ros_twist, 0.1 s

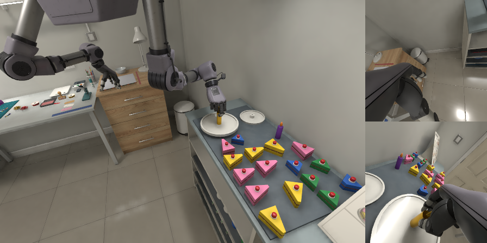R 277 -330 103, 0 0 -100, -72 -70 0, 16, tips 15 31 124, 22 61 125, 5 62 125, -12 43 56, -28 40 51. L 168 304 212, -33 4 -94, -94 5 33, 96, tips 15 12 123, 26 -105 124, 5 -106 125, -16 -106 122, -40 -102 103. Base. Camera -447 -565 604, 68 44 -58, 47 -88 -11

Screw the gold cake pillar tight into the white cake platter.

right_twist: {linear: {x: -0.004, y: 0.001, z: 0.000}, angular: {x: -0.03, y: -0.02, z: -0.94}}
right_gripper: {position: 0.001}
right_thumb: {thumb_x: 0.000, thumb_y: 0.000, thumb_z: 0.000}
right_index: {index_x: 0.000, index_y: 0.000, index_z: 0.000}
right_middle: {middle_x: 0.000, middle_y: 0.000, middle_z: 0.000}
right_ring: {ring_x: 0.000, ring_y: 0.000, ring_z: 0.000}
right_little: {little_x: 0.000, little_y: 0.000, little_z: 0.000}
left_twist: {linear: {x: 0.000, y: 0.000, z: 0.000}, angular: {x: 0.00, y: 0.00, z: 0.00}}
left_gripper: {position: 0.096}
left_thumb: {thumb_x: 0.000, thumb_y: 0.000, thumb_z: 0.000}
left_index: {index_x: 0.000, index_y: 0.000, index_z: 0.000}
left_middle: {middle_x: 0.000, middle_y: 0.000, middle_z: 0.000}
left_ring: {ring_x: 0.000, ring_y: 0.000, ring_z: 0.000}
left_little: {little_x: 0.000, little_y: 0.000, little_z: 0.000}
cmd_vel: {linear: {x: 0.000, y: 0.000}, angular: {z: 0.00}}
